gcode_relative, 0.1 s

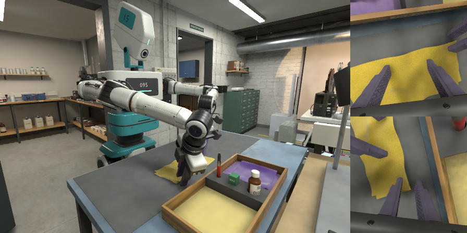R 527 -125 24, -42 20 -89, 80 -38 -46, 26. L 491 -6 29, 0 -29 -96, -2 -96 29, 77. Base. Camera 892 -532 364, -68 70 -20, 72 70 -1

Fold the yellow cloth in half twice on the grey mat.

T1 G91 G1 X0.0 Y0.0 Z0.0 A0.0 B0.0 C0.0 S26.4
T2 G91 G1 X0.0 Y0.0 Z0.0 A0.0 B0.0 C0.0 S77.2
